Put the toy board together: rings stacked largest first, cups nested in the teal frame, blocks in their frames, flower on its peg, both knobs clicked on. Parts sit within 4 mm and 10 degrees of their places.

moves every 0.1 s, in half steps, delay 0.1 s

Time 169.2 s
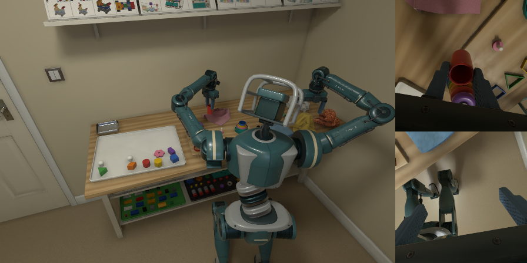C536 R641660507500600500600500500110e687629452 L513686570500600501563501422035e470646511

B502491500
B503486500
B504481500
B505477500
B506473500
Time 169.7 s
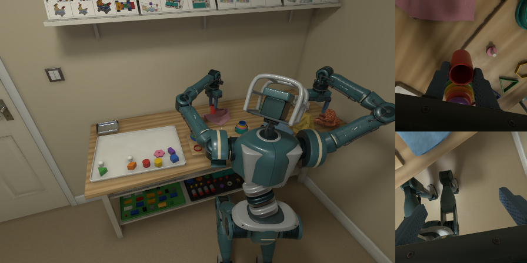C536 R649660509500600500600500500110e695629454 L521686572500600501563501422035e478646512

B506469499
B507467499
B507465500
B508463500
B508462500
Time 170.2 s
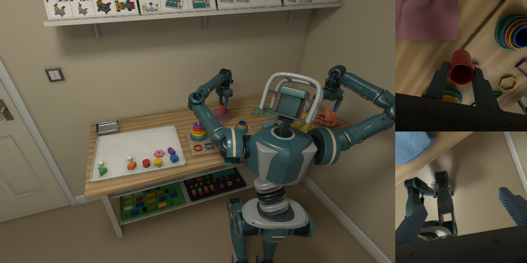C536 R667660512500600500600500500110e713629458 L539686576500600501563501422035e496646516

B508462499
B507463500
B507465500
B507467500
B506470499
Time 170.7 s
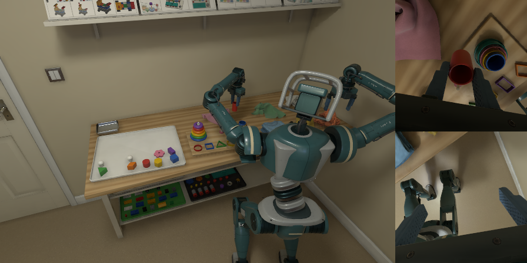C536 R687660516500600500600500500110e732629461 L559686580500600501563501422035e515646520

B506474499
B505477500
B504482500
B503487500
B502492500
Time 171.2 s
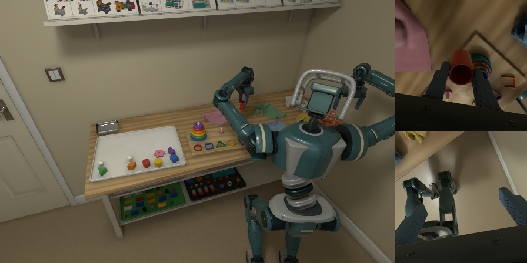C536 R698660518500600500600500500110e743629464 L570686582500600501563501422035e527646523

hold
hold
hold
L498500492
L497500483e486490487
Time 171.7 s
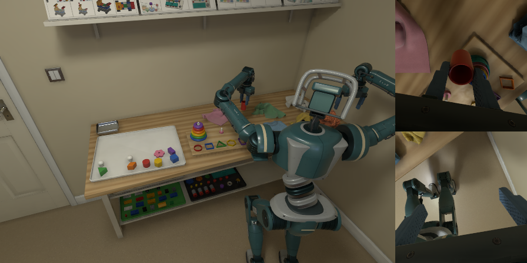C536 R699660519500600500600500500110e744629464 L571686582500600501563501422035e527646523

L493500472e479482480
L490500462e474478471
L489502451e469474462
L486504443e466468457
L488504442e468470456
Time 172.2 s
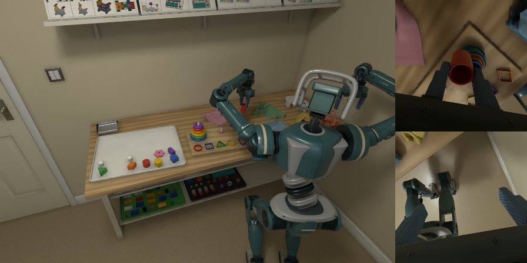C536 R699660519500600500600500500110e744629464 L568687571500600501563501422035e520639514

L490508446
L492514458e477492472
L495520471
L497524483
L498524492
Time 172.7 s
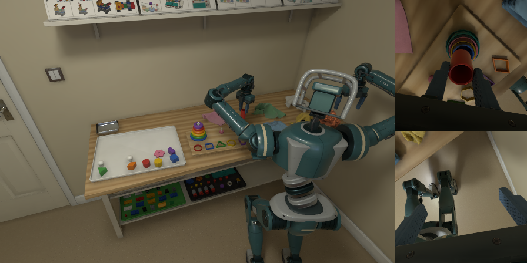C536 R699660519500600500600500500110e744629464 L567691561500600501563501422035e514637507

L499522498
L500520500
L498512501
hold
hold
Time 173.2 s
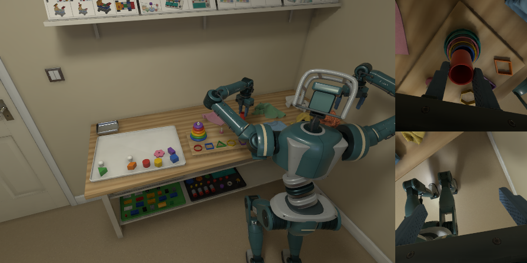C536 R699660519500600500600500500110e744629464 L566695561500600501563501422035e513639507

hold
L503504498
L505508497
L502510496498500501500
L499510498
L500508500
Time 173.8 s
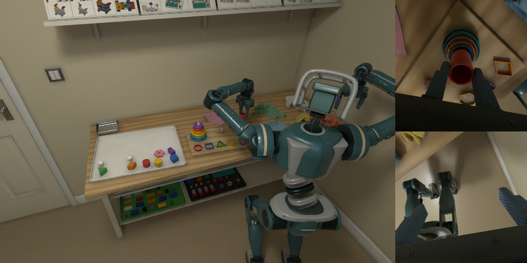C536 R699660519500600500600500500110e744629464 L567697560499600500563500422035e514639508

hold
hold
hold
L500504500
L502508499
L502514499
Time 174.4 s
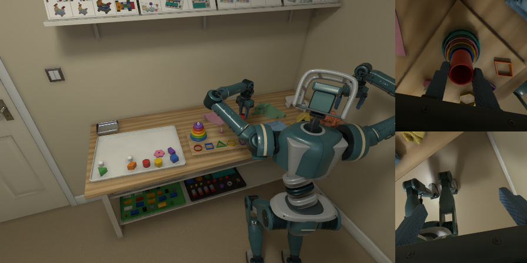C536 R699660519500600500600500500110e744629464 L567698560499600500563500422035e514639508

L500518500
L498522501
L498522501
L500522500
L499520498
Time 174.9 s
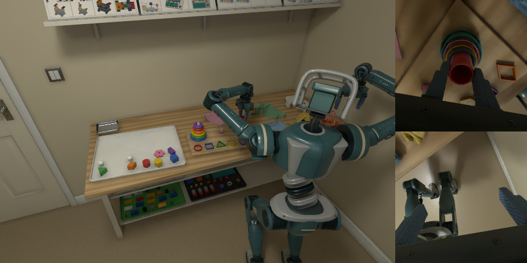C536 R699660519500600500600500500110e744629464 L567703560500600500563500422035e513641509

L499516498
L500512500e503494498
L500510500
L500508500
L500508500
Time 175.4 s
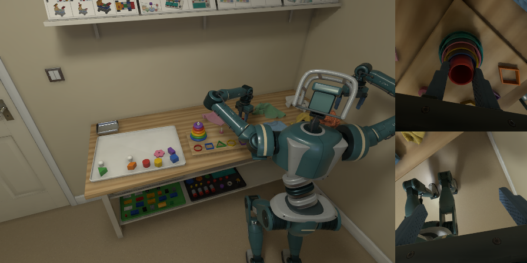C536 R699660519500600500600500500110e744629464 L567707560499600500563501422035e514641509

L500508500
hold
L500502500
hold
hold
L500500500500500500515
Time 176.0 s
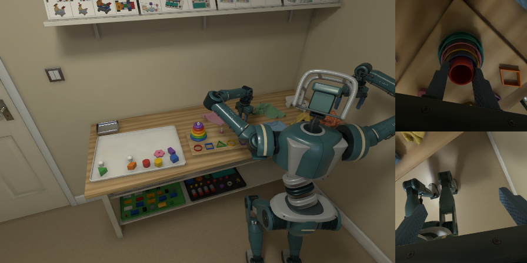C536 R699660519500600500600500500110e744629464 L567708560500600500563500422035e514641509

L500500500500500500513
hold
hold
L500496500
L501486502
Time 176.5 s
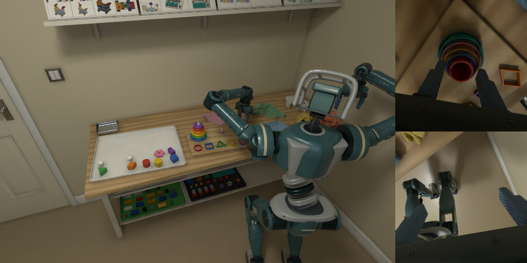C536 R699660519500600500600500500110e744629464 L567708560500600500563500422048e514641509

L501474502
L498466501
L497460502
L498456501
L502464499
